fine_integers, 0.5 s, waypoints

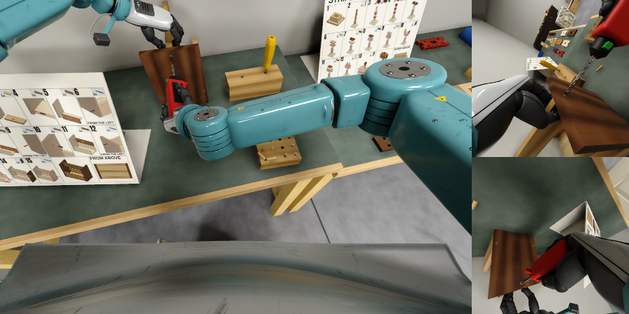R 486 140 993, 97 23 -4, -18 67 -72, 34, tips 6 24 123, 28 69 125, 6 76 126. L 668 185 1001, 33 -3 -94, -22 97 -11, 11, tips 15 -34 124, 20 -60 124, 4 -61 124. Base. Head 0 62. Camera 123 -2 1363, 47 0 -88, 0 -100 0
48607,14042,99330,-8069,14122,-4450,3403,587,2361,12281,2760,6883,12500,626,7646,12598,66815,18513,100139,-3310,27868,-1035,1146,1459,-3399,12351,2034,-5973,12421,376,-6115,12407,0,0,0,2,10838

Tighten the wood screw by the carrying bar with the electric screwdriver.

50265,14146,99683,-7824,14075,-4356,1978,1974,6861,10255,2025,4002,11346,410,5370,11831,66872,18876,99617,-3324,27941,-1052,0,2224,-7200,10353,1931,-2725,10511,416,-4594,11624,-19,2,0,12,10828
